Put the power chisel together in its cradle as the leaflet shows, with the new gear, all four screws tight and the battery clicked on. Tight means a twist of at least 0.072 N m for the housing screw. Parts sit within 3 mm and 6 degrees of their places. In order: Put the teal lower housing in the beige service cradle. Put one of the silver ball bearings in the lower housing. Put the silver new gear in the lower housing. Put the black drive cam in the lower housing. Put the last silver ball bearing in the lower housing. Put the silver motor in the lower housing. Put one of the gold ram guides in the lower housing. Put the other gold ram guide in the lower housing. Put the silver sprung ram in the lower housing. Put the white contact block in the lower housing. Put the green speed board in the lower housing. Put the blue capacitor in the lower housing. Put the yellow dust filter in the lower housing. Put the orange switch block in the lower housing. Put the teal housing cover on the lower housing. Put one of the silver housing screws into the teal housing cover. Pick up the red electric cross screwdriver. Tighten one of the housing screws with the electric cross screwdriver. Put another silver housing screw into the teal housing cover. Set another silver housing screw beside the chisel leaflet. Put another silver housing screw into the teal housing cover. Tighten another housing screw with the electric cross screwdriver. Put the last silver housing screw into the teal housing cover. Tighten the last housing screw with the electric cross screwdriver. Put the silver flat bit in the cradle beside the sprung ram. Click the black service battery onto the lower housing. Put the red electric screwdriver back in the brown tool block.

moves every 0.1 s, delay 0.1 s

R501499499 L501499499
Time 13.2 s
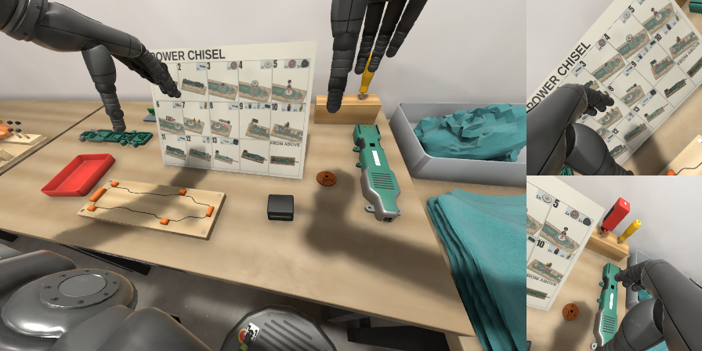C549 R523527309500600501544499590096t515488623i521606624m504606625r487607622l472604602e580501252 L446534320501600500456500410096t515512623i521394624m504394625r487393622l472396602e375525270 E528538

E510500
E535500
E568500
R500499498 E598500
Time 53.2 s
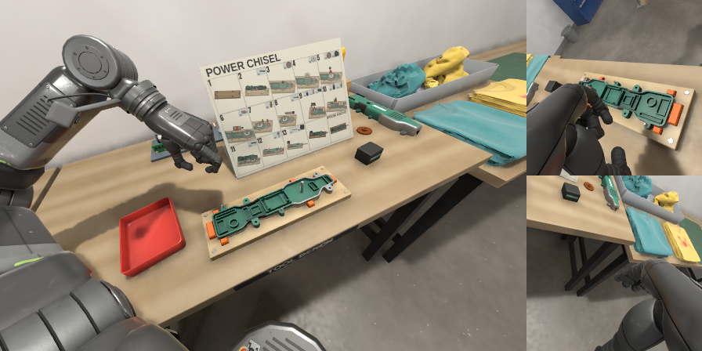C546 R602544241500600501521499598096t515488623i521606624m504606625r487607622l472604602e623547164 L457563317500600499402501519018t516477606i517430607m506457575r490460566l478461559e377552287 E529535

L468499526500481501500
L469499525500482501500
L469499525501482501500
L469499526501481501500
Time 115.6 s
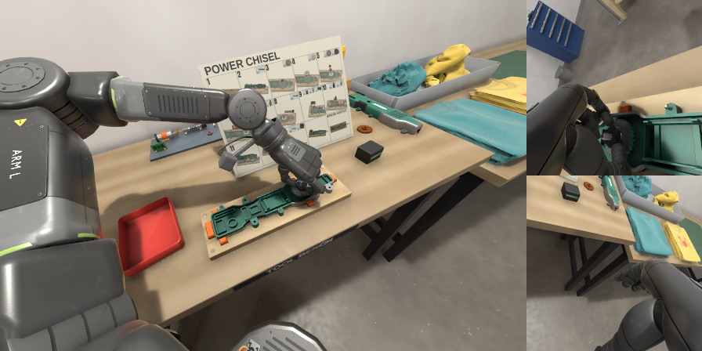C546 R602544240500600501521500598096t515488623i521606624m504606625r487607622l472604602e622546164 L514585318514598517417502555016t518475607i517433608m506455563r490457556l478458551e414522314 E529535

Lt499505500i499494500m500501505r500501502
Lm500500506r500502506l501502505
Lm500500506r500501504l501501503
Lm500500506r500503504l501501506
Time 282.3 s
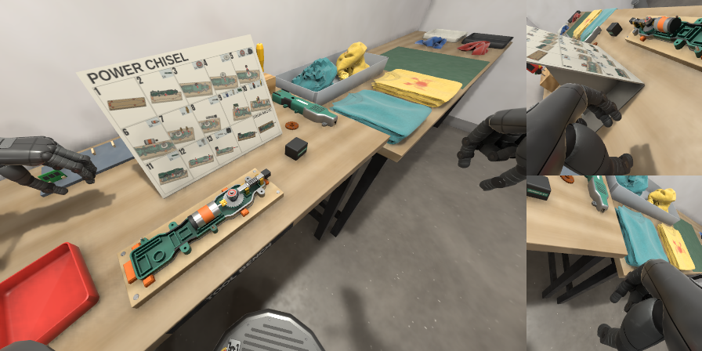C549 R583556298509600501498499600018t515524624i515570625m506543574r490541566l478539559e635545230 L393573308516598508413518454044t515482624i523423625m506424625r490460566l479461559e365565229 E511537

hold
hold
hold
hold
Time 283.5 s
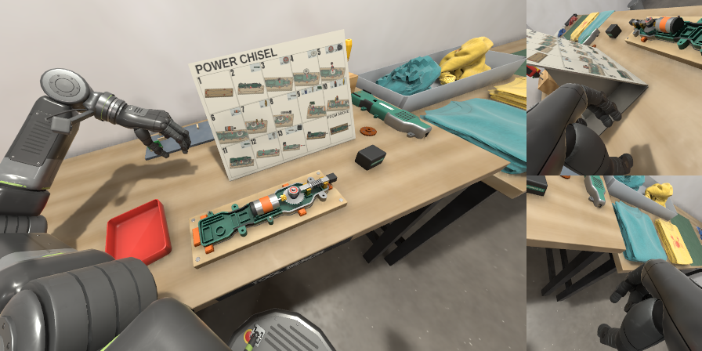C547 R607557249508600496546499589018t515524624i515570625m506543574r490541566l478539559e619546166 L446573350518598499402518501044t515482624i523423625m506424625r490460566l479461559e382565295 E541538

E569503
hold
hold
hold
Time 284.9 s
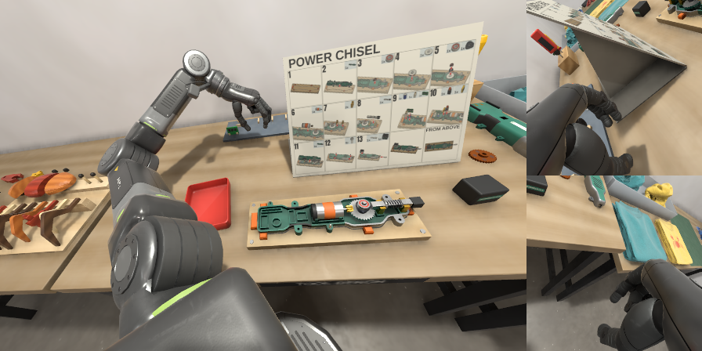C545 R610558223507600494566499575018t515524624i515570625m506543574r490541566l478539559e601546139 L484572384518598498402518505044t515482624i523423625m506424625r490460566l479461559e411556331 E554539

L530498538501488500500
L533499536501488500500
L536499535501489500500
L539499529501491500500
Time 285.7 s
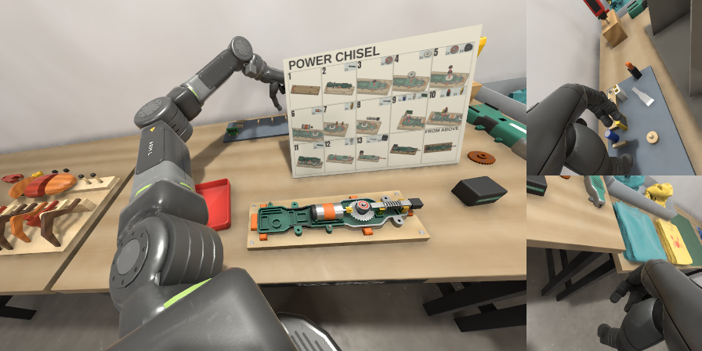C545 R610559223507600494566499575018t515524624i515570625m506543574r490541566l478539559e601547139 L513574408517599502403517481044t515482624i523423625m506424625r490460566l479461559e439543346 E554539

L551502508501496499500
L551507506
L548511505500498499500e544498505
L536512502
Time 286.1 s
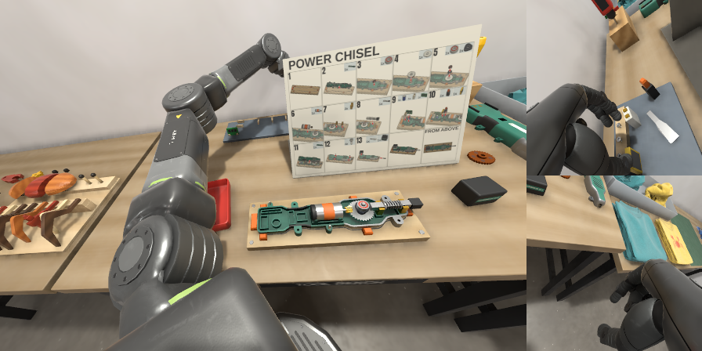C545 R610558223507600494566499575018t515524624i515570625m506543574r490541566l478539559e601547139 L534576412517599503404517478044t515482624i523423625m506424625r490460566l479461559e456541349 E554539

L523508501501499500500
L510502499
L502500498
hold
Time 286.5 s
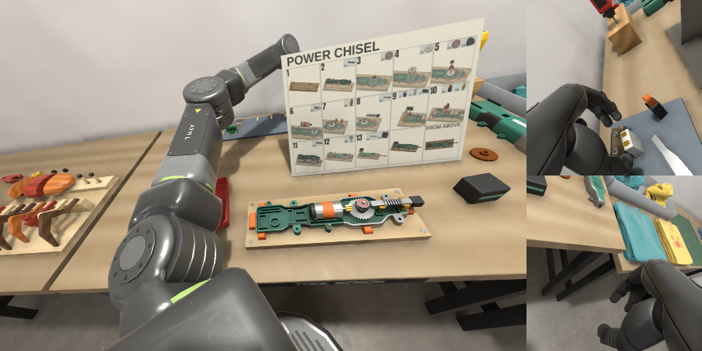C546 R609557223507600495566499575018t515524624i515570625m506543574r490541566l478539559e600546139 L542578412517599504404517476044t515482624i523423625m506424625r490460566l479461559e461540348 E554539

hold
hold
L501501499t500499500i500501500m500501500
L502503499
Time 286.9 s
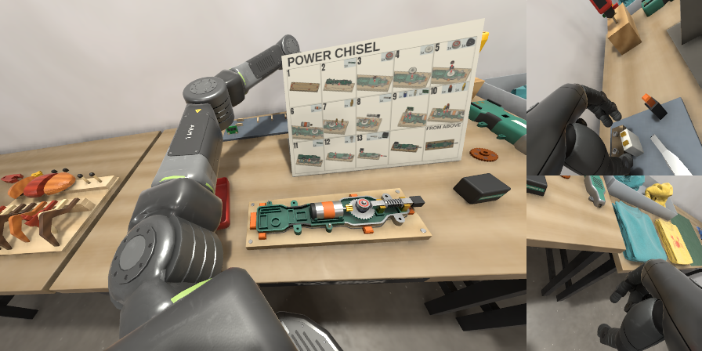C546 R609557223507600494566499575018t515524624i515570625m506543574r490541566l478539559e600546139 L542579412517599504404517476044t515482624i523423625m506424625r490460566l479461559e461541348 E554539

L502506499
L502508499
L501510499
L501510499
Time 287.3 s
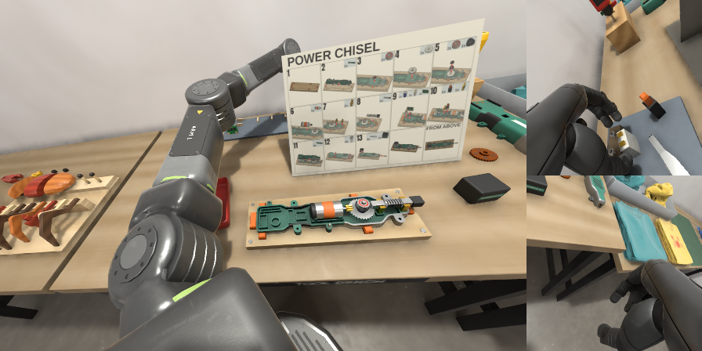C546 R609557223507600494566499575018t515524624i515570625m506543574r490541566l478539559e600546139 L543582412517599504404517476042t515482624i523424625m506425625r490460566l479461559e462542349 E554539

L500508499
L500505499
hold
hold
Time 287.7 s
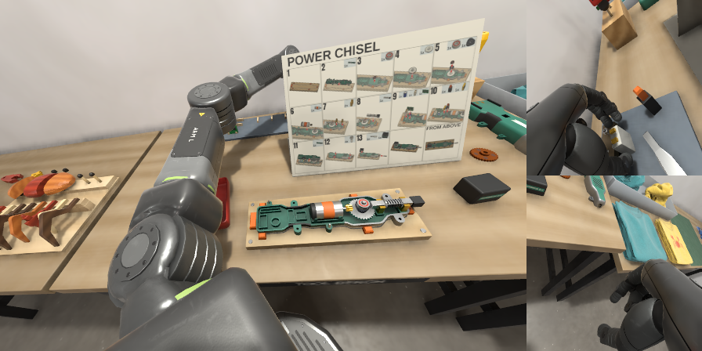C546 R609557223507600494566499575018t515524624i515570625m506543574r490541566l478539559e600546139 L543585412517598504404517476042t515482624i523424625m506425625r490460566l479461559e462544349 E554539

hold
hold
hold
L499498498
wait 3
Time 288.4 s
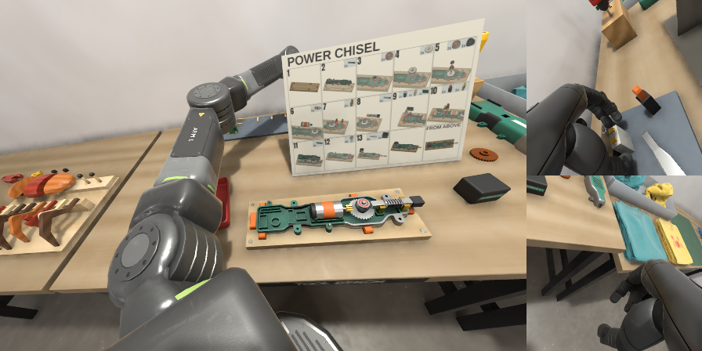C546 R609557223507600494566499575018t515524624i515570625m506543574r490541566l478539559e600546139 L543585412517599504404517476042t515482624i523424625m506425625r490460566l479461559e461543349 E554539

L499499499
L498499498
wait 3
Lt500496500i500505500m500505500
hold
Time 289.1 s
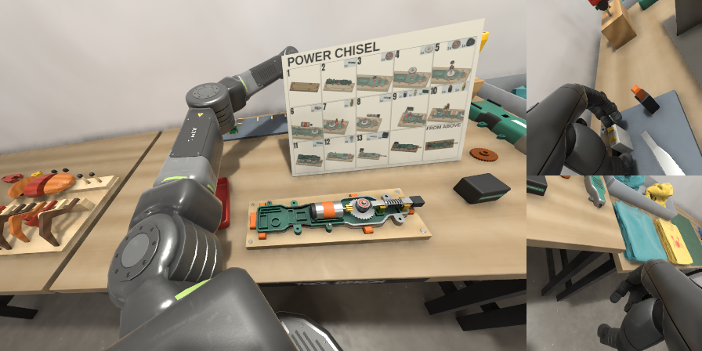C546 R609557223507600494566499575018t515524624i515570625m506543574r490541566l478539559e600546139 L543585412517599504404517476042t515481624i523425625m506425625r490460566l479461559e461543349 E554539

Lt500496500i500505500m500505500
Lt500497500i500505500m500505500
Lt500497500i500505500m500505500
Lt500497500i500505500m500505500
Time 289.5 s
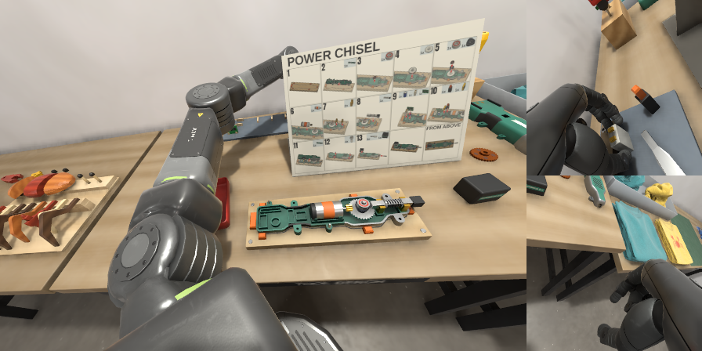C546 R609557223507600494566499575018t515524624i515570625m506543574r490541566l478539559e600546139 L543585412517599504404517476030t515477624i523432625m506432625r490460566l479461559e461543349 E554539

Lt500496500i500505500m500505500
Lt499501500i500505500m500501500
Lt500497499i500501499m500501499
Lt500490498i499503499m500504498r500500498l500499499
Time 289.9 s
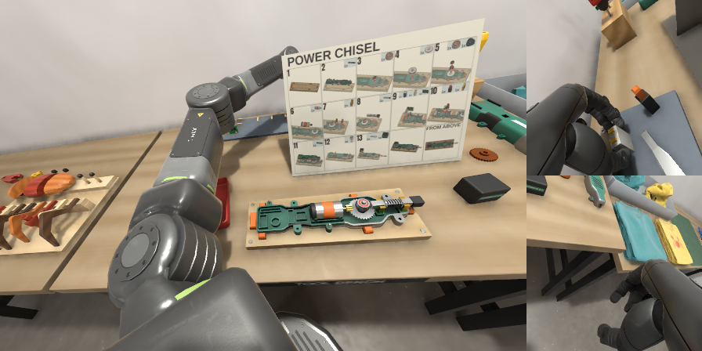C546 R609557223507600494566499575018t515524624i515570625m506543574r490541566l478539559e600546139 L543585412517598504404517476026t515477624i524436626m506435625r490460566l479461559e461543349 E554539

Lt501483496i499505498m500507497r500500497l501500497
Lt501488498i499505499m500505499l501500497
Li499506498m500506498r500500497l501500497
L499496499r500500497l500500497
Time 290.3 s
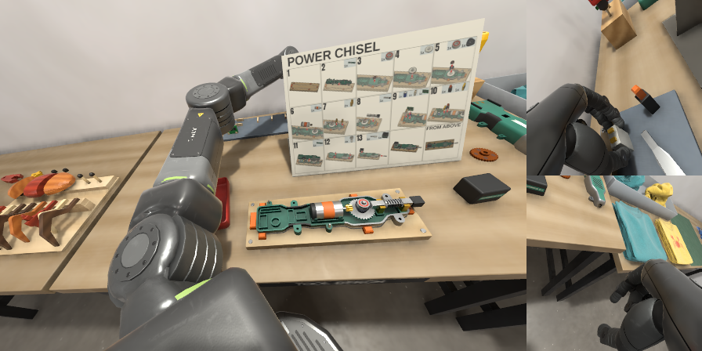C546 R609557223507600494566499575018t515524624i515570625m506543574r490541566l478539559e600546139 L543585412517599504404517476024t515474624i523436625m507435625r490460563l479461556e461543349 E554539

L499492499
L499487499t501488497i500505499r500500497l500500498
L499483499
L499481499r500499497l500499498
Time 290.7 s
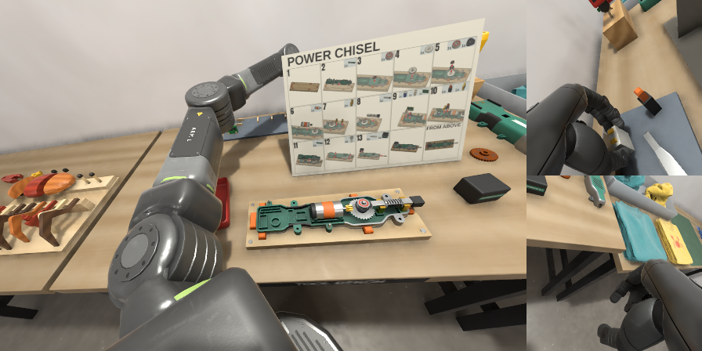C546 R609557223507600494566499575018t515524624i515570625m506543574r490541566l478539559e600546139 L542582412517598504404517476023t516474624i524436625m507436625r491460559l479461554e461542349 E554539

L498481498
L498483498
L498487499r499499499l500499499e503492499
L499491499
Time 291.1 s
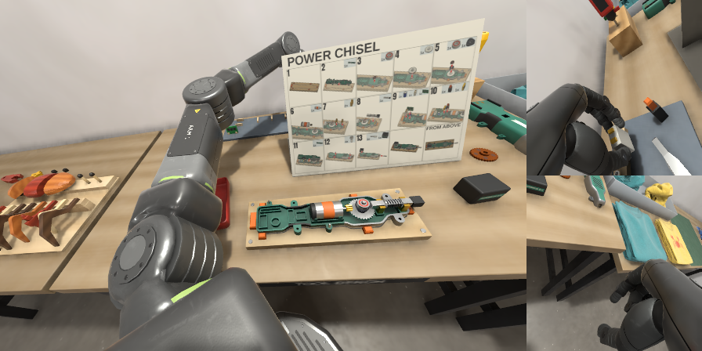C546 R609557223507600494566499575018t515524624i515570625m506543574r490541566l478539559e600546139 L542576412517598504404517476023t516474624i524436625m507436625r491459557l479460552e461539348 E554539

hold
L500498499r500499499l500499499
hold
hold
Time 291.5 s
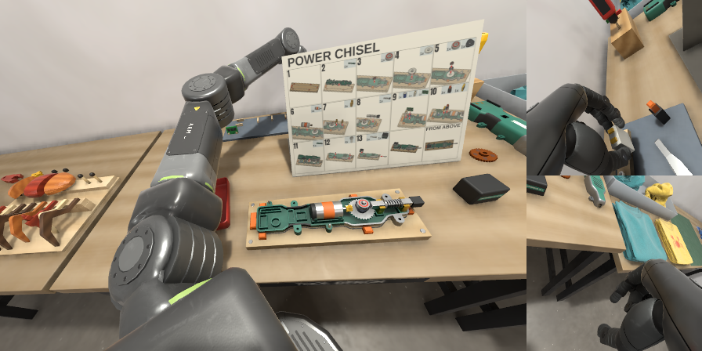C546 R609557223507600494566499575018t515524624i515570625m506543574r490541566l478539559e600546139 L542574412517599504404517476023t516474624i524436625m507436625r490458556l478459551e462539348 E554539

L487497497500502500500
L472495495500504500500
L458494494500506500500t501487497i499506498r500499500
L452494494500507500500t501488497
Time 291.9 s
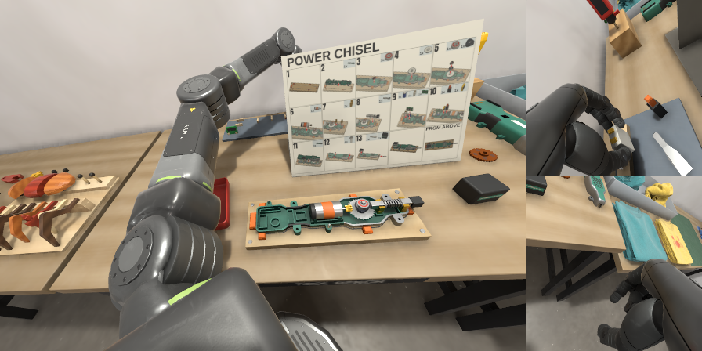C546 R609557223507600494566499575018t515524624i515570625m506543574r490541566l478539559e600546139 L535573411517599503404517480023t516474624i524436625m507436625r490458556l478458551e452540348 E554539

L449493493500507500500t501487497
L448492491500508500500t501485496m499506498e463504493
L448493490500508500500t501484495i499507498m499507497
L449495489499508500500t501483495
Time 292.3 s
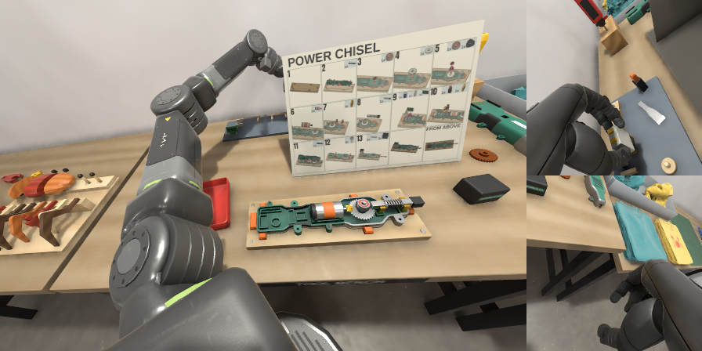C545 R610558223507600494566499575018t515524624i515570625m506543574r490541566l478539559e601546139 L514572408517598502402517491023t516474624i524436625m506436625r490457556l478458551e438543345 E554539

L454498482499511500500i499508498m500509497
L460498474500514500500t499485496i499505499m500510497
L465498466500517501500
L468498462499518501500
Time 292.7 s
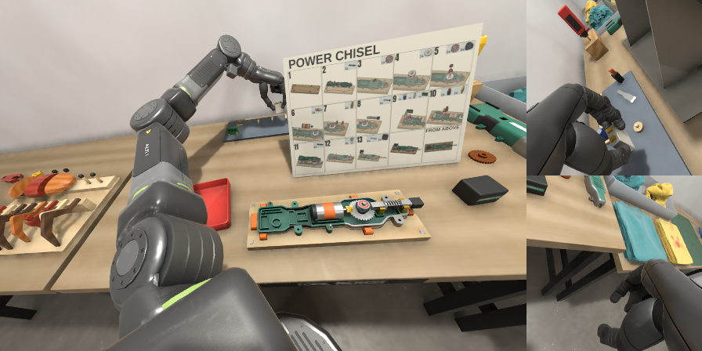C545 R610558223507600494566500575018t515524624i515570625m506543574r490541566l478539559e601546139 L496571400518598499402518507020t517472624i524439625m506435625r490457556l478458551e425547340 E554539

L470498460499519500500
L470499459499519500500
L472500457499519501500
L477500457499519500500
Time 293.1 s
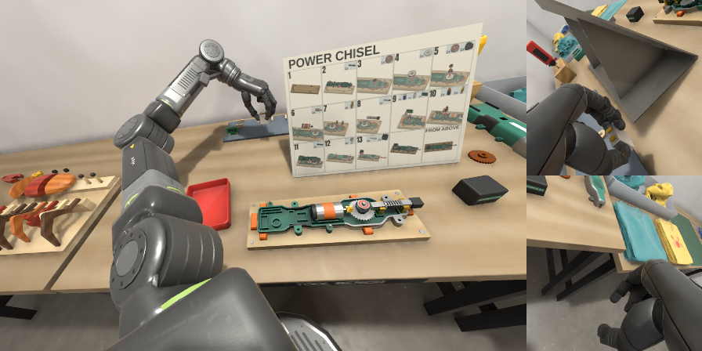C545 R610558223507600494566499575018t515524624i515570625m506543574r490541566l478539559e601546139 L482572381516598494408517535020t517472624i524439625m506435625r490457556l478458551e416552335 E554539

L487500457499520500500e487512491
L496500457500520500500
L502499457500519501500
L503497457499519501500t498486496m500511496
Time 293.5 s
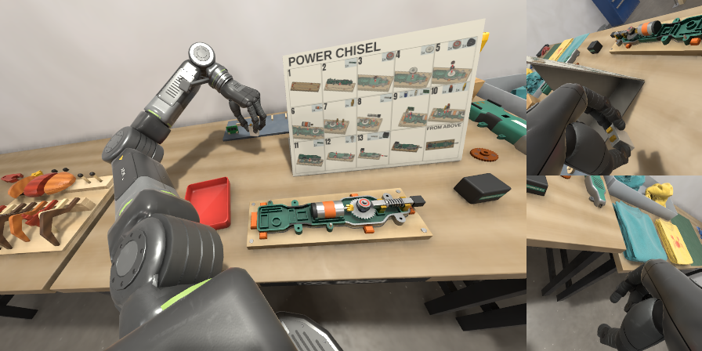C546 R609557223507600494566499575018t515524624i515570625m506543574r490541566l478539559e601546139 L478571366515599491419517557020t517472624i524439625m506435625r490457556l478458551e410555331 E554539

L501499459499519501500
L500500460499519500500
L500500459499519500500
Re499500500 L500499458499519500500e499505499
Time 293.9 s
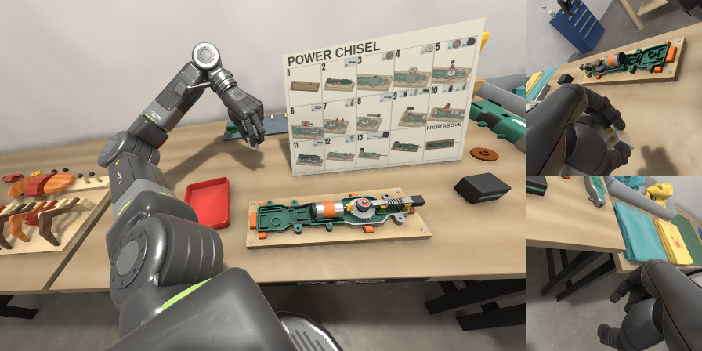C546 R609557223507600494566499575018t515524624i515570625m506543574r490541566l478539559e601546139 L478571349511599487437517576020t516472624i524439625m506435625r490457556l478458551e408556329 E554539

L501500457499519500500
L502500456499519500500
L504500453499519500500
L507499451500519500500
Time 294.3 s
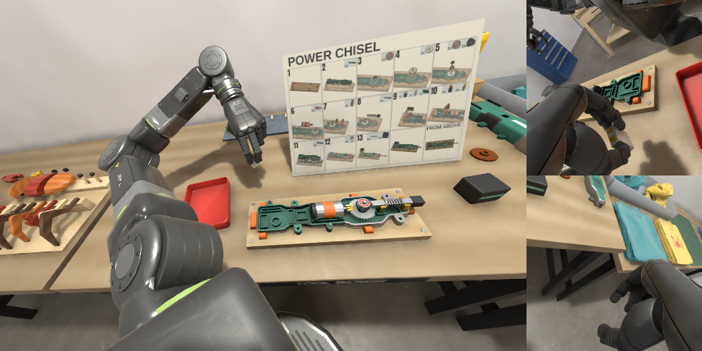C546 R609557223507600494566499575018t515524624i515570625m506543574r490541566l478539559e601546139 L479572329506599484463517592020t516472624i524439625m506435625r490457556l478458551e408557329 E554539

L508499450500519500500
L508500450499518500500t497486496
L510502451499518500500
L511506454499516500500
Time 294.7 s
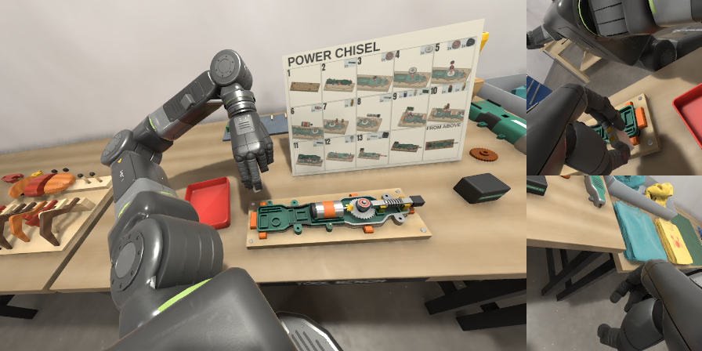C546 R609557223507600494566499575018t515524624i515570625m506543574r490541566l478539559e601546139 L483572308502599484489516598020t515472624i524440625m506435626r490457556l478458551e412554333 E554539

L509510467499511500500
L505513480499505500500
L502508492
L500503497t499491498i499500500m500509496
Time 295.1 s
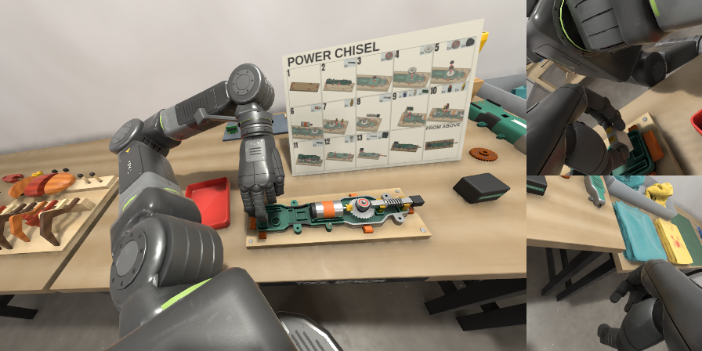C545 R609557223507600494566499575018t515524624i515570625m506543574r490541566l478539559e601546139 L485576299499599483499517599019t515472624i524440624m506435626r490457556l478458551e416552335 E554539

hold
hold
hold
hold
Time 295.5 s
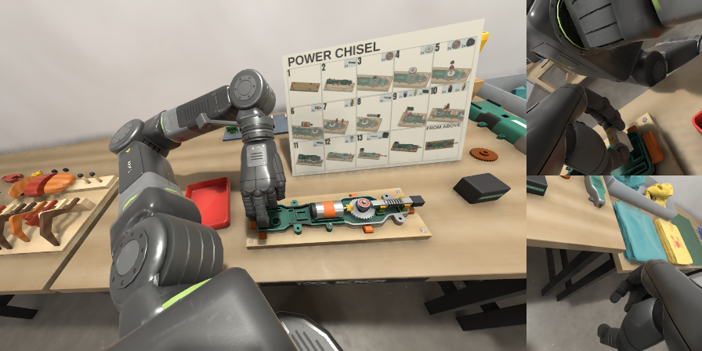C545 R609557223507600494566499575018t515524624i515570625m506543574r490541566l478539559e601546139 L485577299500598483499517598020t515473624i523439625m506435625r490457556l478458551e416552335 E554539

hold
L500499500
hold
L500500500
hold
L500499500
hold
